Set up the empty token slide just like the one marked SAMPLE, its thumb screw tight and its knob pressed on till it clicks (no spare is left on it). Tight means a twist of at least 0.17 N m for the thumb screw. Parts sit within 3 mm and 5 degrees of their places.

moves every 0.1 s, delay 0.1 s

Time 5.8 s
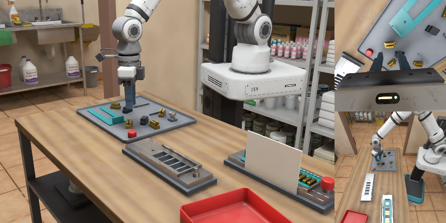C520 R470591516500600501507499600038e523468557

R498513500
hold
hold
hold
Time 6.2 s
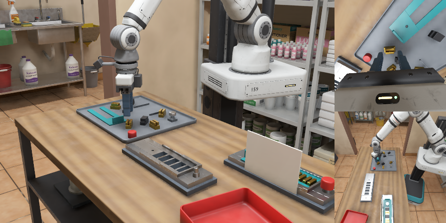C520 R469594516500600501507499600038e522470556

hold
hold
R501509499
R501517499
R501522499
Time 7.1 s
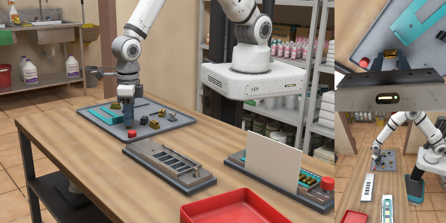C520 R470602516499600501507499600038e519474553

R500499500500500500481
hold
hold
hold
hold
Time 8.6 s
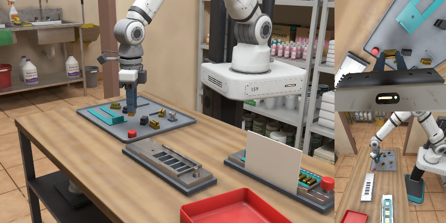C520 R476588504499600501518499598027e527468551

R529498442500518500500
R529500441499518500500
R529500440499518500500
R530500441500518499500
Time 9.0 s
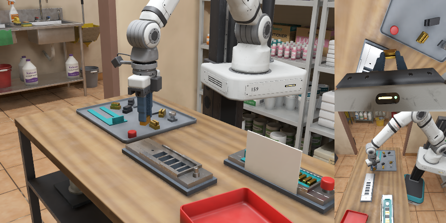C520 R487588481499600501542499591027e533473539

R530499441500518499500
R530500441499518500500
R530501442499518500500
R530501443499517500500
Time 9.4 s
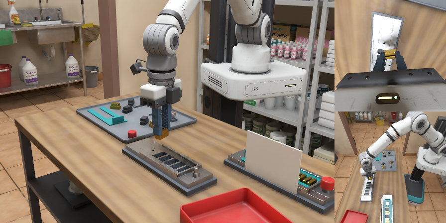C520 R500588457500600501563499577027e539483527

R528501446500516500500
R523503455500514500500
R517507467499511500500
R509512482499506500500
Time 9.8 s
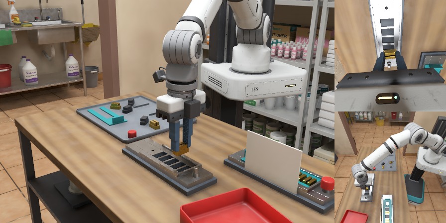C520 R509590439500600502577499564027e543494517

R504514492
R500510498
hold
hold
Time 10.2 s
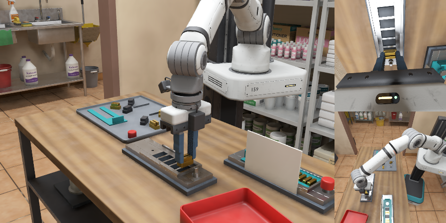C520 R510594436500600501578499562027e544498515

hold
hold
R500501500500501500500
R500503500
R500505500
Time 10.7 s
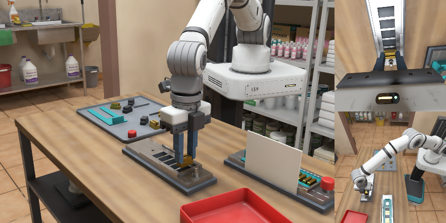C520 R510594436500600501579499562027e544498515

R499505500
R499505500
R500505500
R500505500
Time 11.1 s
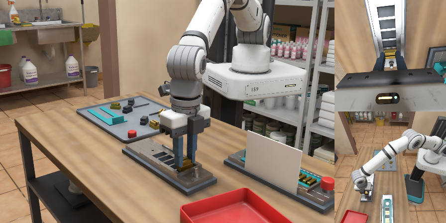C520 R510596436500600501579499562027e543500515

R500505500
R500505501
R500505501
R500504501
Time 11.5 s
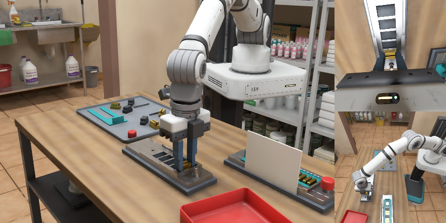C520 R510598436500600501579499562027e543500514

R500503500500500500515
R500502500500500500507
hold
hold
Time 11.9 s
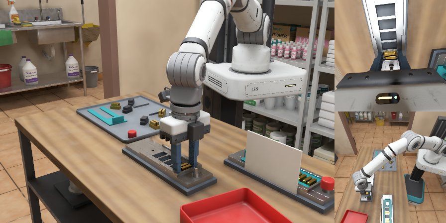C520 R510600436500600501579499562035e543501514

hold
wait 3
R500489501
R499479504
R498472517500497500500
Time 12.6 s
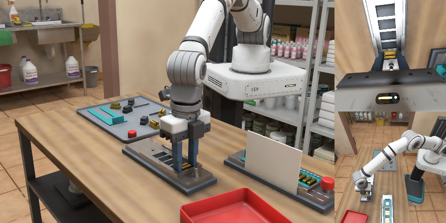C520 R510597436500600501579499562034e543500514

R495475534500494500504
R493483552500490500500
R491493564500488500500
R490499571501487500500
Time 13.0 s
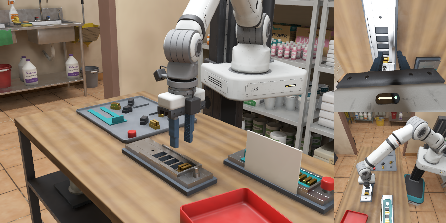C520 R507589455500600500571500571038e543481526

R490499572501487500500
R490499571500487500500
R490499570500487500500
R490500570501487500500
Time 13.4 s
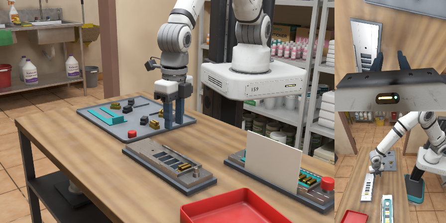C520 R503589484500600500557500582038e541467541

R490500570501487500500
R491500570501487500500
R491500570501487500500
R491500570501487500500
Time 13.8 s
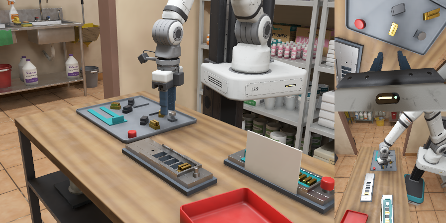C520 R499589512500600500541500591038e539458555

R490500569501488500500
R491501564501489500500
R492504554501490500500
R495510534500493500500
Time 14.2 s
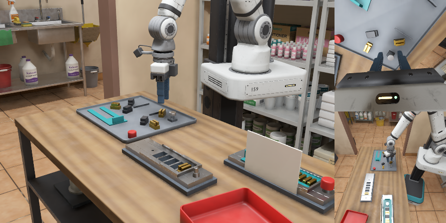C520 R496590537500600500526500596038e537454568

R498515516
R499512504
R500506501
hold
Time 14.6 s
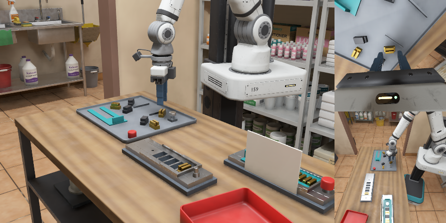C520 R495594541500600500524500597038e534455568

hold
hold
hold
R500508499
R500517498
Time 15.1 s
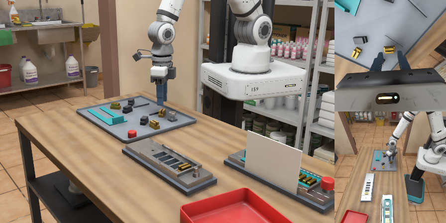C520 R495594542500600500524500597038e534455568

R500521498
R500518499
R500510500
R500504501
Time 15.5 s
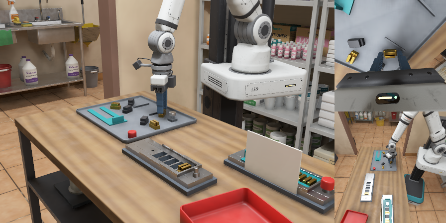C520 R495602541500600500524500597038e529460565

hold
R500500500501500500482
R500500500
hold
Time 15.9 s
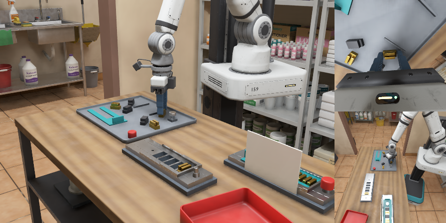C520 R495602541500600501524499597036e529460564

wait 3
R500500500500500500492
hold
hold
R500490499
R500480498
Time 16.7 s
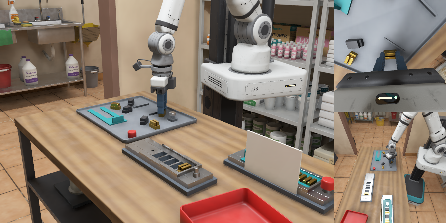C520 R495602541500600501524499597027e529459565

R501469492499502500500
R503465482500504500500
R504473464500507500500
R505485447500510500500
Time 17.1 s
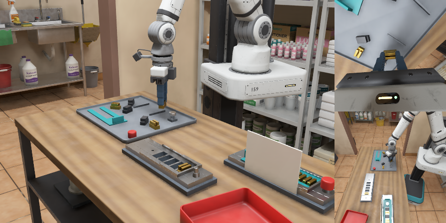C520 R496590536500600501527499596027e538454566

R506496437500512500500
R506499433500512500500
R508500433499512500500
R508500433499513500500
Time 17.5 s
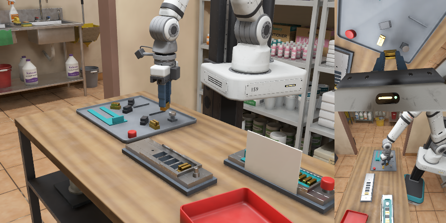C520 R498588511500600502542499591027e539459554

R508500433499513500500
R507500433499513500500
R507500433499513500500
R506500433500513500500
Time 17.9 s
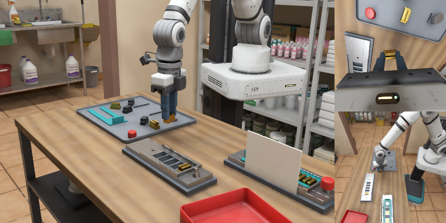C520 R502588485500600501558499582027e541468540

R507500433500513500500
R507500434499512500500
R506500438499512500500
R504500444499511500500
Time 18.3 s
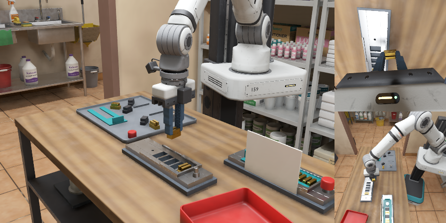C520 R504588461500600502570499572027e542478529

R503506457499508500500
R502513471499505500500
R502517486
R501517494500501500500
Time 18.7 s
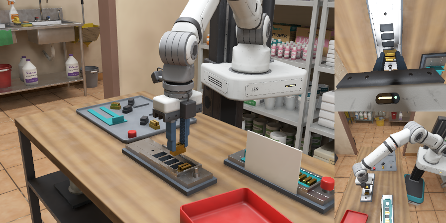C520 R506591442500600501578499562027e542494518

R500511499
hold
hold
hold
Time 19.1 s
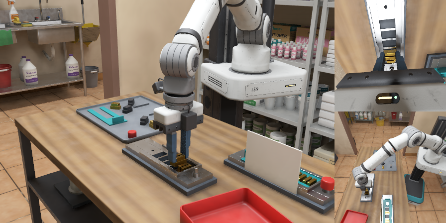C520 R506595441500600501578499562027e541496517

hold
R500500500
R499501500
R499503500
R499505501
